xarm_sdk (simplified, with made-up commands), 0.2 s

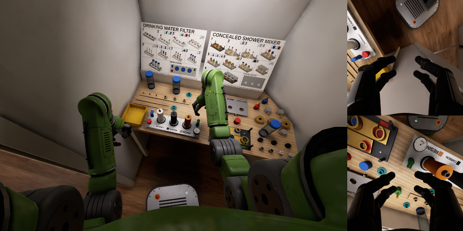R 526 -226 146, 0 0 -100, -9 100 0, 41, tips 18 -28 147, 18 28 146, -18 28 146, -18 -29 147. L 385 209 216, 0 0 -100, -72 69 0, 41, tips 19 29 147, 18 -28 146, -18 -28 147, -18 28 146. Base. Camera 100 -8 848, 51 -6 -86, -12 -99 0
right.set_servo_cartesian([526.1, -226.0, 146.1, 179.9, -0.2, -174.8])
right.set_gripper_position(275)
right.move_thumb(18.0, -28.5, 146.5)
right.move_index(18.4, 28.2, 146.4)
right.move_middle(-18.4, 28.1, 146.5)
right.move_ring(-18.4, -28.5, 147.0)
left.set_servo_cartesian([385.4, 208.8, 215.7, -179.9, -0.1, -133.7])
left.set_gripper_position(276)
left.move_thumb(18.9, 28.5, 146.6)
left.move_index(18.4, -28.4, 146.3)
left.move_middle(-18.4, -28.2, 146.9)
left.move_ring(-18.4, 28.0, 146.4)
base.move(0.0, 0.0, 0.0)

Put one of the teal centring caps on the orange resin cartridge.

right.set_servo_cartesian([539.2, -271.9, 121.3, 180.0, 0.3, -187.8])
right.set_gripper_position(274)
right.move_thumb(18.0, -28.6, 146.5)
right.move_index(18.4, 28.0, 146.4)
right.move_middle(-18.4, 27.7, 146.5)
right.move_ring(-18.4, -29.2, 146.9)
left.set_servo_cartesian([385.2, 208.6, 215.6, -180.0, -0.1, -133.7])
left.set_gripper_position(278)
left.move_thumb(18.9, 28.6, 146.6)
left.move_index(18.4, -28.5, 146.3)
left.move_middle(-18.4, -28.9, 146.8)
left.move_ring(-18.4, 28.2, 147.1)
base.move(0.1, 0.0, 0.0)
